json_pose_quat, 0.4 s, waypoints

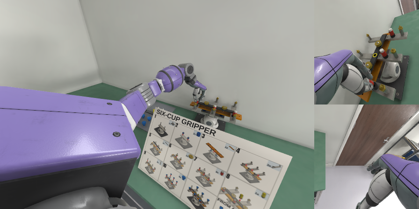R 380 -438 475, 0 0 -100, 98 -18 0, 96, tips 15 -12 123, 21 106 124, 4 106 125, -13 107 122. L 622 485 191, 4 2 -100, -98 21 -3, 7, tips 15 -36 125, 24 -57 125, 7 -60 126, -11 -43 56. Base. Head 63 32. Camera 127 80 516, 39 76 -52, 89 -45 0
{"right": {"position": [0.380, -0.438, 0.475], "rotation": [0.000, 0.767, 0.642, -0.001], "gripper": 0.096, "thumb": [0.015, -0.012, 0.123], "index": [0.021, 0.106, 0.124], "middle": [0.004, 0.106, 0.125], "ring": [-0.013, 0.107, 0.122]}, "left": {"position": [0.622, 0.485, 0.191], "rotation": [0.023, -0.627, 0.779, -0.004], "gripper": 0.007, "thumb": [0.015, -0.036, 0.125], "index": [0.024, -0.057, 0.125], "middle": [0.007, -0.060, 0.126], "ring": [-0.011, -0.043, 0.056]}, "base": [0.000, 0.000, 0.000], "head": [1.101, 0.550]}

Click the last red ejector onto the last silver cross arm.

{"left": {"position": [0.621, 0.485, 0.183], "gripper": 0.000, "thumb": [0.015, -0.047, 0.121], "index": [0.023, -0.052, 0.123], "middle": [0.006, -0.052, 0.123], "ring": [-0.011, -0.043, 0.055]}, "head": [1.099, 0.550]}
